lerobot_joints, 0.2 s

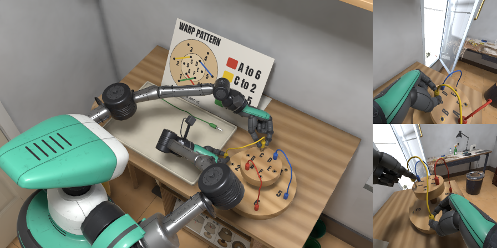R joints 128 19 -120 114 -113 107 23, 540 -123 106, 75 -9 -66, -12 -99 0, 1, tips 16 36 124, 16 58 125, 7 45 63, -10 43 56, -22 42 51. L joints 109 -3 -84 46 112 -52 27, 621 -214 197, -34 -54 -77, -87 50 3, 2, tips 17 -35 124, 16 -59 125, 6 -45 62, -10 -43 56, -22 -42 51. Torso joints 159. Base. Camera -52 -639 1356, 38 45 -80, 72 -69 -5
{"right_j1.pos": 128.2, "right_j2.pos": 18.7, "right_j3.pos": -120.4, "right_j4.pos": 113.6, "right_j5.pos": -113.1, "right_j6.pos": 107.0, "right_j7.pos": 23.1, "right_grip.pos": 1, "right_thumb_x.pos": 15.6, "right_thumb_y.pos": 35.8, "right_thumb_z.pos": 123.9, "right_index_x.pos": 16.0, "right_index_y.pos": 58.4, "right_index_z.pos": 125.2, "right_middle_x.pos": 6.5, "right_middle_y.pos": 44.9, "right_middle_z.pos": 62.9, "right_ring_x.pos": -9.7, "right_ring_y.pos": 42.9, "right_ring_z.pos": 55.9, "right_little_x.pos": -21.8, "right_little_y.pos": 41.7, "right_little_z.pos": 50.9, "left_j1.pos": 108.7, "left_j2.pos": -2.6, "left_j3.pos": -83.8, "left_j4.pos": 45.9, "left_j5.pos": 111.8, "left_j6.pos": -51.5, "left_j7.pos": 26.5, "left_grip.pos": 2, "left_thumb_x.pos": 16.6, "left_thumb_y.pos": -34.9, "left_thumb_z.pos": 124.1, "left_index_x.pos": 16.2, "left_index_y.pos": -58.5, "left_index_z.pos": 125.1, "left_middle_x.pos": 6.5, "left_middle_y.pos": -45.1, "left_middle_z.pos": 62.3, "left_ring_x.pos": -9.7, "left_ring_y.pos": -43.1, "left_ring_z.pos": 55.7, "left_little_x.pos": -21.8, "left_little_y.pos": -41.7, "left_little_z.pos": 50.8, "t1.pos": 159.4, "forward.pos": 0.0, "left.pos": 0.0, "turn_left.pos": 0.0}

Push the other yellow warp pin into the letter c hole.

{"right_j1.pos": 128.2, "right_j2.pos": 18.7, "right_j3.pos": -120.5, "right_j4.pos": 113.5, "right_j5.pos": -113.1, "right_j6.pos": 106.9, "right_j7.pos": 22.9, "right_grip.pos": 0, "right_thumb_x.pos": 19.2, "right_thumb_y.pos": 60.9, "right_thumb_z.pos": 112.8, "right_index_x.pos": 20.8, "right_index_y.pos": 32.3, "right_index_z.pos": 113.1, "right_middle_x.pos": 6.5, "right_middle_y.pos": 44.6, "right_middle_z.pos": 63.0, "right_ring_x.pos": -9.8, "right_ring_y.pos": 43.2, "right_ring_z.pos": 55.8, "right_little_x.pos": -21.5, "right_little_y.pos": 41.7, "right_little_z.pos": 50.9, "left_j1.pos": 108.2, "left_j2.pos": -2.7, "left_j3.pos": -83.9, "left_j4.pos": 45.5, "left_j5.pos": 111.7, "left_j6.pos": -51.6, "left_j7.pos": 26.0, "left_grip.pos": 0, "left_thumb_x.pos": 19.6, "left_thumb_y.pos": -58.9, "left_thumb_z.pos": 115.1, "left_index_x.pos": 20.2, "left_index_y.pos": -34.5, "left_index_z.pos": 115.1, "left_middle_x.pos": 6.4, "left_middle_y.pos": -45.2, "left_middle_z.pos": 62.3, "left_ring_x.pos": -9.8, "left_ring_y.pos": -43.4, "left_ring_z.pos": 55.5, "left_little_x.pos": -21.4, "left_little_y.pos": -41.7, "left_little_z.pos": 50.9, "t1.pos": 159.1, "forward.pos": -0.1, "left.pos": 0.0, "turn_left.pos": 0.0}
